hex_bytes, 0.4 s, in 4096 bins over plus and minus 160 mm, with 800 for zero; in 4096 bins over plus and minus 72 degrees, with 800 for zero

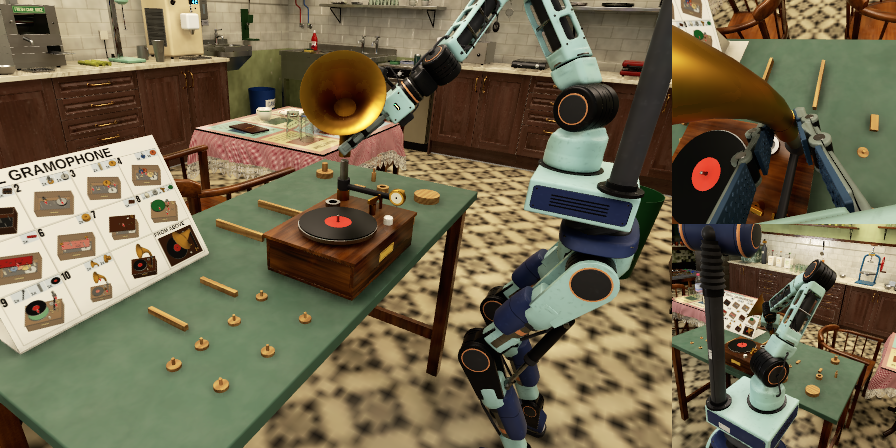R 39 292 1092, -72 69 7, 11 2 99, 28. Base. Camera 530, 1 42 91, 100 -3 0

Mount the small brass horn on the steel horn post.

7CC80582D7F97FE7F9FF3800800800
